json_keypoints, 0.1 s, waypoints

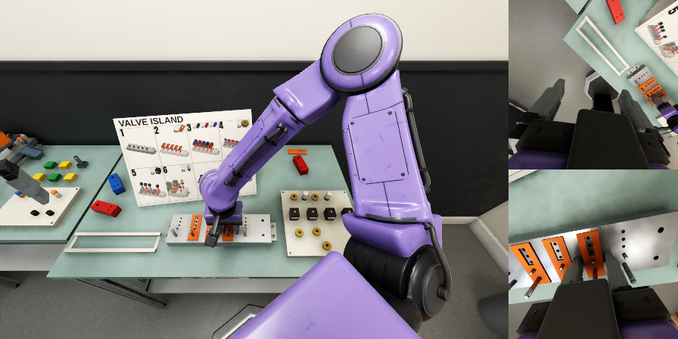R 370 -123 44, 0 0 -100, -56 -83 0, 41. L 514 225 295, 0 0 -100, 0 -100 0, 94. Base. Head -34 49. Camera 115 -44 605, 55 -37 -75, -56 -83 0
{"right": {"points": [369.9, -122.8, 164.4, 387.1, -98.2, 44.3, 353.0, -148.5, 44.5]}, "left": {"points": [513.7, 224.9, 415.0, 513.7, 167.8, 295.0, 513.7, 281.8, 295.0]}, "base": [0.0, 0.0, 0.000], "head": [-0.600, 0.849]}

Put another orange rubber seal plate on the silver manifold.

{"right": {"points": [369.9, -122.9, 199.6, 387.1, -98.4, 79.5, 353.0, -148.8, 79.8]}, "left": {"points": [513.6, 224.9, 415.3, 513.6, 167.8, 295.3, 513.6, 281.8, 295.2]}, "head": [-0.597, 0.847]}
